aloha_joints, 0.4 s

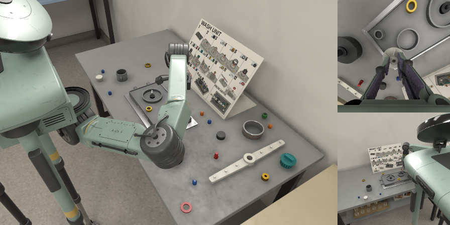R joints 67 105 -72 120 -68 98 -87, 611 -24 104, 0 0 -100, 58 81 0, 20. Torso joints 616. Base. Camera 189 -690 824, 36 63 -69, 87 -50 0
[1.171, 1.833, -1.248, 2.101, -1.184, 1.705, -1.519, 0.16, 0.616, 0.000, 0.000, 0.000]

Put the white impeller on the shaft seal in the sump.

[0.951, 1.921, -1.232, 2.091, -1.100, 1.668, -1.390, 0.10, 0.616, 0.000, 0.000, 0.000]
